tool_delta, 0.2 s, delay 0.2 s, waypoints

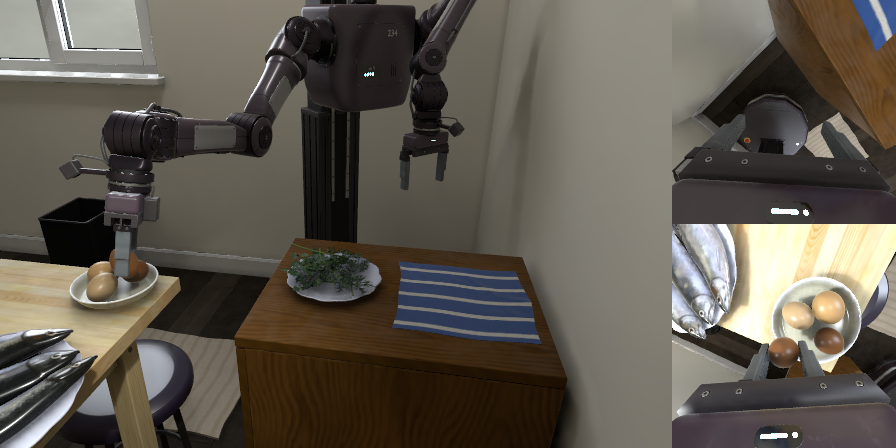R -341 369 665, -13 96 -25, -23 22 95, 40. L 219 377 1118, 0 100 0, -83 0 -56, 110. Camera 1192, 0 41 91, 100 0 0

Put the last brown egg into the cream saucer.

R493508535500499504497 L500500500500500500500
